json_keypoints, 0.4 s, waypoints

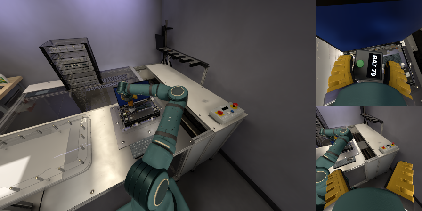R 337 -56 483, 38 83 -41, 93 -36 12, 87. L 144 780 178, 21 58 -79, 94 -34 0, 66. Camera 48 75 676, 34 68 -65, 90 -45 0
{"right": {"points": [292.4, -155.9, 532.7, 288.0, -37.2, 476.7, 387.0, -75.8, 489.2]}, "left": {"points": [119.3, 710.5, 272.7, 184.9, 765.1, 178.1, 104.1, 794.5, 178.1]}}

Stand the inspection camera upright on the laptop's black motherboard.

{"right": {"points": [292.4, -155.5, 532.8, 288.0, -36.8, 476.8, 387.0, -75.4, 489.3]}, "left": {"points": [118.5, 709.3, 274.2, 194.0, 760.4, 179.5, 93.4, 796.9, 179.6]}}
